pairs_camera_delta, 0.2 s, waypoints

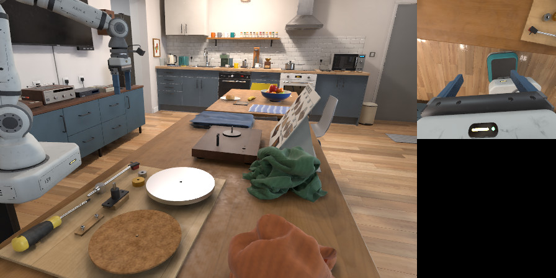R -344 -202 1014, -1 94 33, -5 33 -94, 110. Base. Camera 401, 2 -94 -33

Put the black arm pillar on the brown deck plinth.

position x=+2 y=+1 z=+0 rotation rx=+0.0 ry=-0.1 rz=+0.2 | base forward=+28 left=+0 turn_left=+0.0
